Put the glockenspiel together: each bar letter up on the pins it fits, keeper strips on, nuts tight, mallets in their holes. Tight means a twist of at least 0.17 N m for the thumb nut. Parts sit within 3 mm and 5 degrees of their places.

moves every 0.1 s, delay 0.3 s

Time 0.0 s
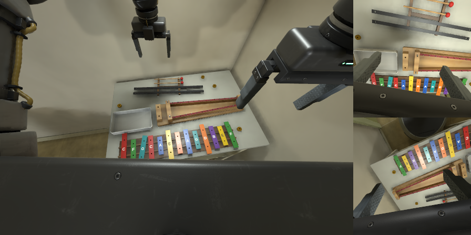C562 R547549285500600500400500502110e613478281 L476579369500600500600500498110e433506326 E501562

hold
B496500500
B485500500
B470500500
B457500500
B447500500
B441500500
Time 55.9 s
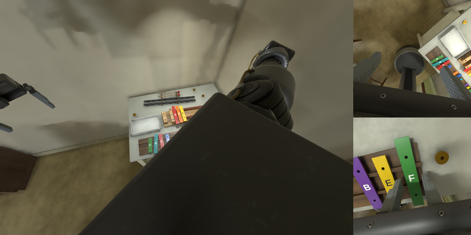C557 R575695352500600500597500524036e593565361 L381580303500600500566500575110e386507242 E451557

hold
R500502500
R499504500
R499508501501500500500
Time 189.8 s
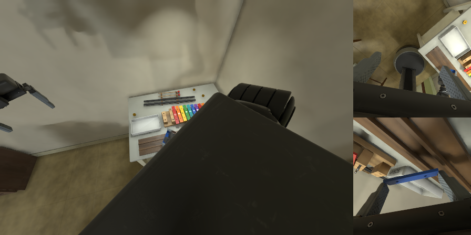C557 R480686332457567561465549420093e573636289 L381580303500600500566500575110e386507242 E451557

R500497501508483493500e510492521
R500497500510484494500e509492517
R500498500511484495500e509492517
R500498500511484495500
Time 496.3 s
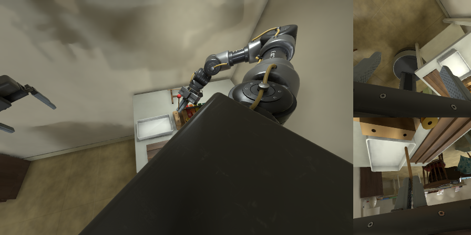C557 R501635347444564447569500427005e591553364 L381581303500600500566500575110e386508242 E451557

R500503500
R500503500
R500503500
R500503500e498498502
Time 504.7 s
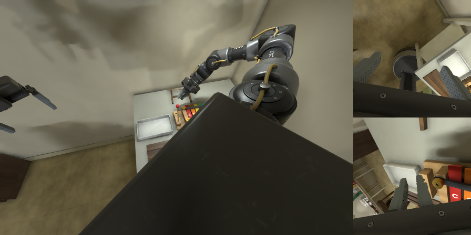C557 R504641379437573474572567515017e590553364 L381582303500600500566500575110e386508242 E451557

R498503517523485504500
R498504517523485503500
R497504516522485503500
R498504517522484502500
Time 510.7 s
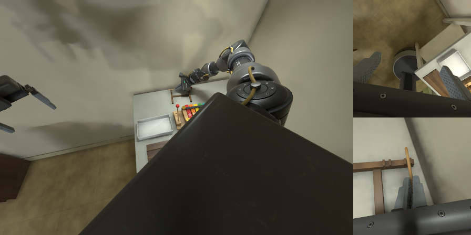C557 R498667426433572517489467594005e565570373 L381582303500600500566500575110e386508242 E451557

R499495499
R499493498e502492501
R500493497e503492501
R501492496e505492500
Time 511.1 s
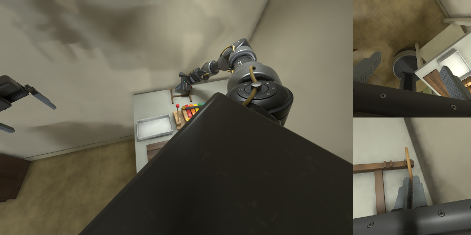C557 R498666425433572517489467594005e566569373 L381582303500600500566500575110e386508242 E451557

R501490493
R501487490
R501485486499501500500
R501482484497502501500
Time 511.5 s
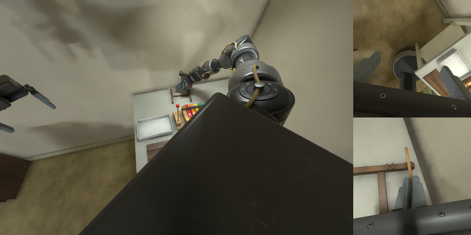C557 R498663424433572517489467594005e567566373 L381581303500600500566500575110e386508242 E451557

R500481483491506501500
R499481482485510502500
R498481481480513502500
R499483481478515502500
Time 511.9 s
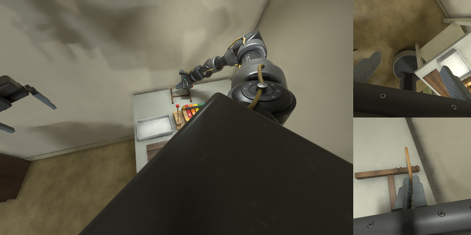C557 R498658420433572517490468594005e573561372 L381582303500600500566500575110e386508242 E451557

R499482482477516502500
R500482482477516502500
R500483482477516502500
R499485482477516502500
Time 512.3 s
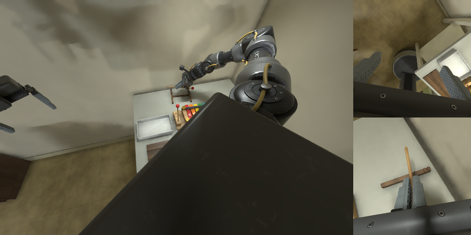C557 R498650412433574510508493599005e579557370 L381582303500600500566500575110e386508242 E451557

R498487482477516501500
R498488482477515499500
R499489482478515498500
R499490482477516498500
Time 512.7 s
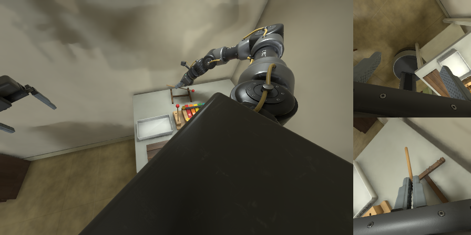C557 R498643405433574502531526592005e584554368 L381582303500600500566500575110e386508242 E451557

R499492482477516498500
R499492482477515498500
R500492483478515497500
R500492482478516496500
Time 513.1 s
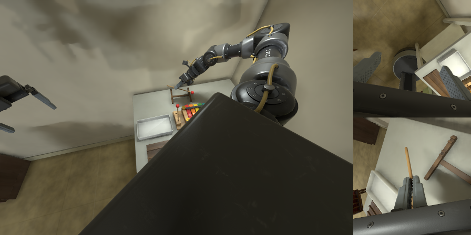C557 R498638397433574493550552569005e586553366 L381582303500600500566500575110e386508242 E451557

R500493482478516495500
R501495482478515495500
R500496481478515494500
R499496481477515494500
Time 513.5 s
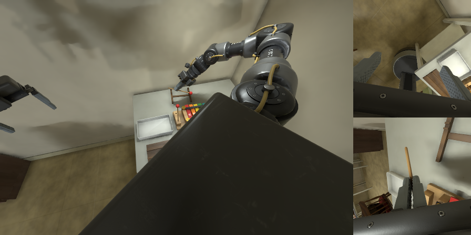C557 R497635390434573484565567537005e588552366 L381582303500600500566500575110e386508242 E451557

R499496482477515494500
R500496482478515493500
R500496482478515492500
R499497481479515492500
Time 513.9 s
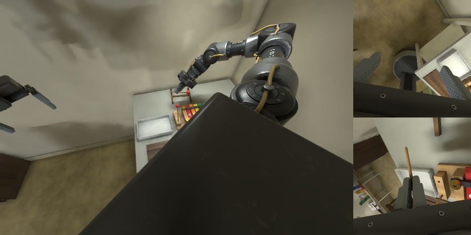C557 R497633382435572476574567499005e588552365 L381582303500600500566500575110e386508242 E451557

R499498482479514491500
R500498483479514490500
R500498483478514489500
R500498482479514489500
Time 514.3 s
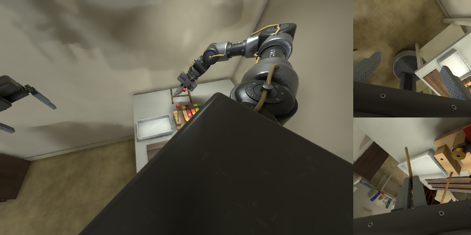C557 R497632375436570467577553463005e589552365 L381582303500600500566500575110e386508242 E451557

R500498483480513490500
R500500484482512491500
R499505486485510492500
R499510487489507494500
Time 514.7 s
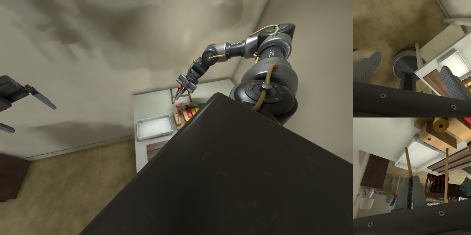C557 R497631368439568459572526436005e588553365 L381582303500600500566500575110e386508242 E451557

R500513491493504497500e496501503
R501513494e496500502
R501509497
R501506497
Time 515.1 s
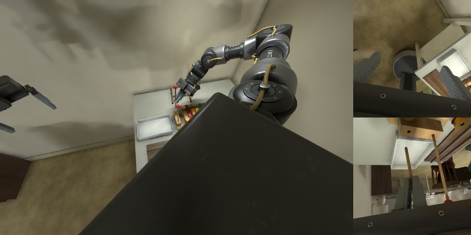C557 R497633362440565453564502423005e587554366 L381582303500600500566500575110e386508242 E451557

R500504499
R499503500
R500503500
R500503500
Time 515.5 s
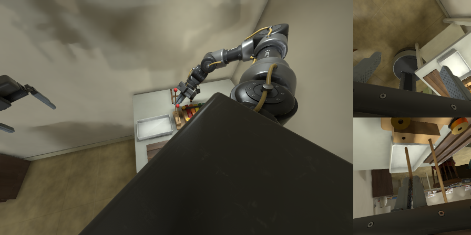C557 R497637360440564452562500422005e586554367 L381581303500600500566500575110e386508242 E451557

R500502500
R500502500
hold
R500501499
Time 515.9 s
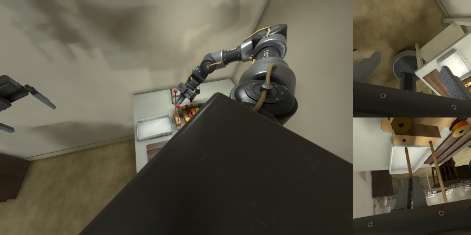C557 R497638360440564452562500422005e585554367 L381581303500600500566500575110e386508242 E451557

hold
hold
R501500500
hold
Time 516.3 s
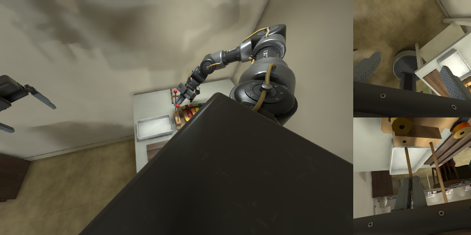C557 R497639360440564452562500422005e585554367 L381581303500600500566500575110e386508242 E451557

R500500500
R500500500
R501501500
R501501501
R501501501
R501501501
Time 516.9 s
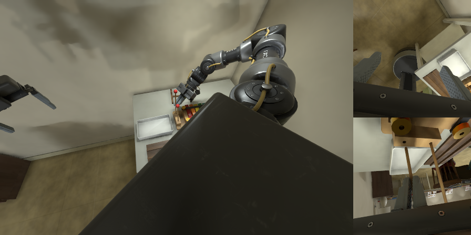C557 R497639360440564452562500422005e585554367 L381581303500600500566500575110e386508242 E451557

R501502501
hold
R500502500
hold
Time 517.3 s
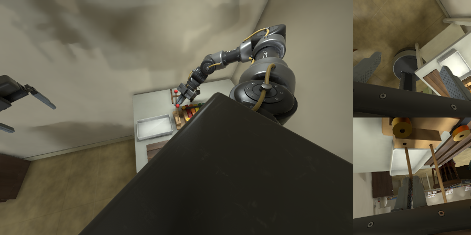C557 R498640360440564452562500422005e585555367 L381581303500600500566500575110e386508242 E451557

hold
hold
R500500500
R500501500
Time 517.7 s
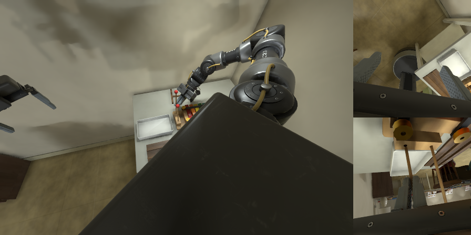C557 R498640361440564452562500422005e585555367 L381581303500600500566500575110e386508242 E451557

R500502500
R501502500
R501502500
R500502500
R500503500
R500503500
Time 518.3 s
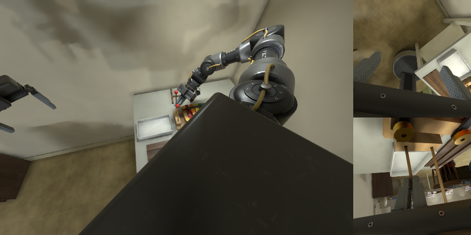C557 R498641361440564452562500422005e584555367 L381581303500600500566500575110e386508242 E451557

R500503500
R500504500
R500504499
R500504499
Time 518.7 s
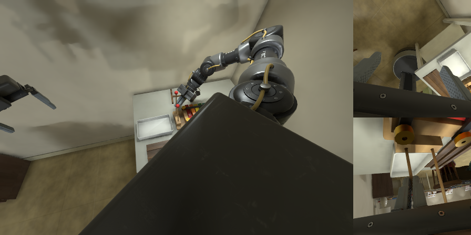C557 R498642361440564452562500422005e584555368 L381581303500600500566500575110e386508242 E451557

R500504500
R500505501
R500505500
R501506499
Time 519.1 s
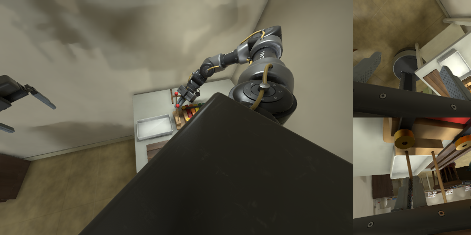C557 R498644361440564452562500422005e583556368 L381581303500600500566500575110e386508242 E451557

R500505500
R500505500
R500505500
R500505499
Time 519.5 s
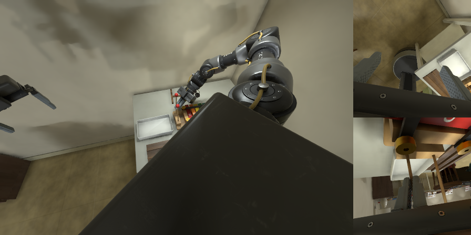C557 R498646361440564452562500422005e582557368 L381581303500600500566500575110e386508242 E451557

R500504500
R500503500
R500502500
R500502500
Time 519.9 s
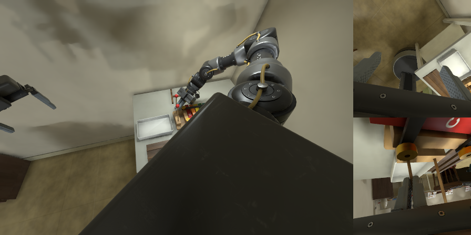C557 R498648361440564452562500422005e581558369 L381581303500600500566500575110e386508242 E451557

R500502500
hold
hold
hold
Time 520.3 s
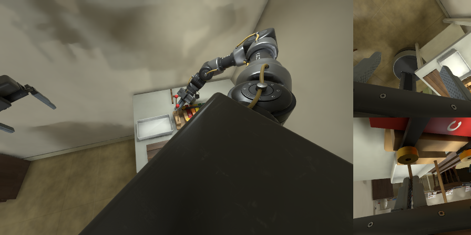C557 R498649361440564452562500422005e581558369 L381581303500600500566500575110e386508242 E451557

R500500500500501500515
R500500500500501500513
hold
hold
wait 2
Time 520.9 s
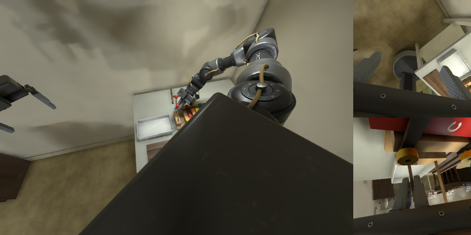C557 R498650361440564453562500421016e581559369 L381581303500600500566500575110e386508242 E451557

R502498501
R504497503
R508494506
R511490509
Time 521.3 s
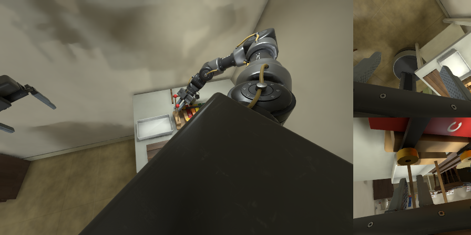C557 R498650361440564453562500421018e581559369 L381581303500600500566500575110e386508242 E451557

R514483511
R515477513500500500540
R516470516500499500540
R515468519500499500540
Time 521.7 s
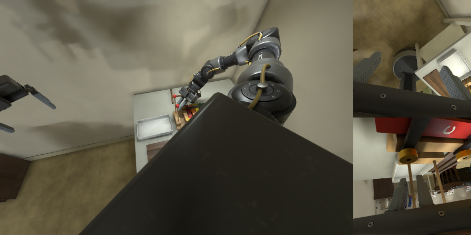C557 R501647363440564453562500421018e583557368 L381581303500600500566500575110e386508242 E451557

R514467521500500500540
R513467522500500500540
R513466523500500500540
R513467523500499499540
